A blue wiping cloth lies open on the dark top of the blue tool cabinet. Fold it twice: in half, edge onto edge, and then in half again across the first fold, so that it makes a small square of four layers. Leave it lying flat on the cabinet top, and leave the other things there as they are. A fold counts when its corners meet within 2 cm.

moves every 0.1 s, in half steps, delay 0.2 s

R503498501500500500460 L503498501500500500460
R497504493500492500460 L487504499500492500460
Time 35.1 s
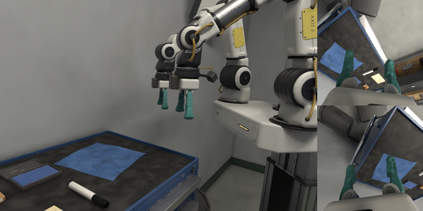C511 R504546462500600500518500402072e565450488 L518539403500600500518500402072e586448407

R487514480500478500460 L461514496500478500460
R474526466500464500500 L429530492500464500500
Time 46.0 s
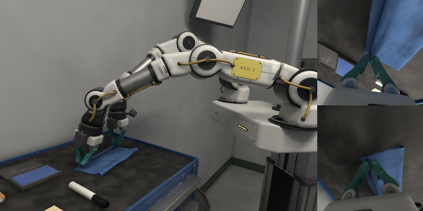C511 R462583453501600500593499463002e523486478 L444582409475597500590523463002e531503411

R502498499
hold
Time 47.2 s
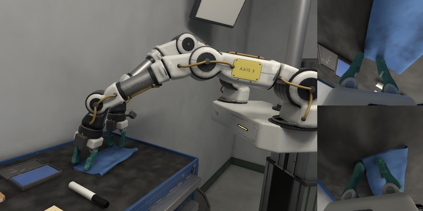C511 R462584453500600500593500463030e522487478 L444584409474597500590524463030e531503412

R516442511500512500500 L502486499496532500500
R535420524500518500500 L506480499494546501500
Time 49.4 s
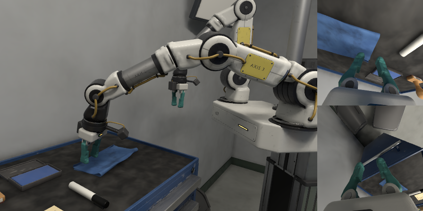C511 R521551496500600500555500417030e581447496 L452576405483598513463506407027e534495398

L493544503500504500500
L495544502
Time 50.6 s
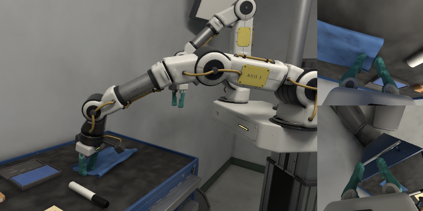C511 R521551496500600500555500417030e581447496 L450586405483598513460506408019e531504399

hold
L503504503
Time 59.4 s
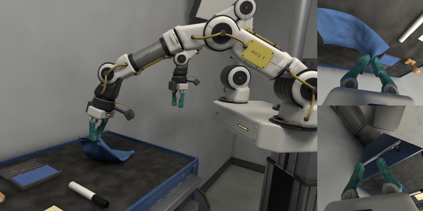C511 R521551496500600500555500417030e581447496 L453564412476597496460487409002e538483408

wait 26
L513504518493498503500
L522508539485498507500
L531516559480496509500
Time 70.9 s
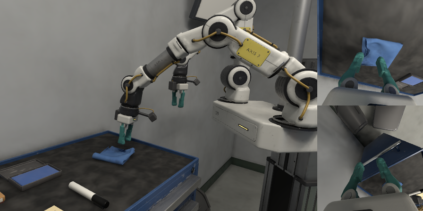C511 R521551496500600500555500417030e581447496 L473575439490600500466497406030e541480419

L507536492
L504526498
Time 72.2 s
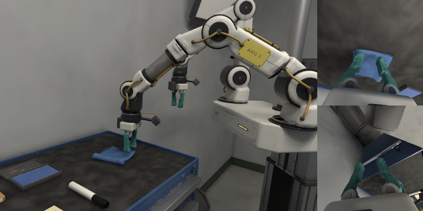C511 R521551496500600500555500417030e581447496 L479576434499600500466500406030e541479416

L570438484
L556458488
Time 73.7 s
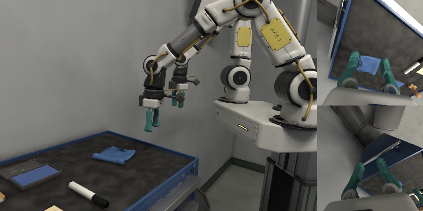C511 R521551496500600500555500417030e581447496 L496558430500600500466500406050e558460413

done
